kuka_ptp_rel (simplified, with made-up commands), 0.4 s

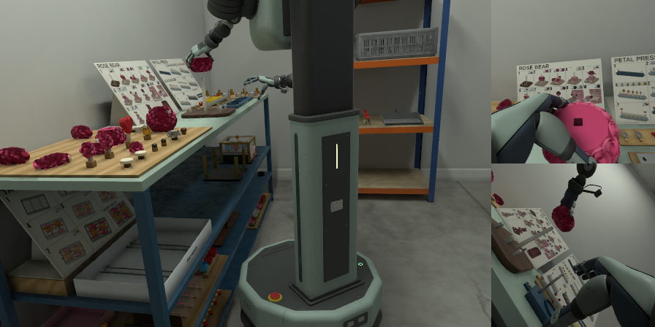R joints 54 19 80 17 -49 -55 -84, 641 -141 863, 45 64 -62, 24 58 78, 81, tips 13 -10 103, 18 89 104, 3 89 105, -11 90 102. L joints 128 -12 29 95 58 6 98, 614 130 1020, 65 -16 -74, -23 -97 0, 81, tips 13 21 98, 18 -90 104, 3 -87 106, -11 -86 104. Torso joints 765. Base. Camera -986 681 1026, 87 -40 -28, -44 -90 -7

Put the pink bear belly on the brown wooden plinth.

R: PTP_REL {A1 0.01, A2 0.06, A3 0.10, A4 0.04, A5 0.08, A6 -0.09, A7 -0.07}
L: PTP_REL {A1 -1.61, A2 0.00, A3 1.70, A4 -3.57, A5 1.67, A6 -0.46, A7 -2.64}
SET_torso({t1 -1.4})
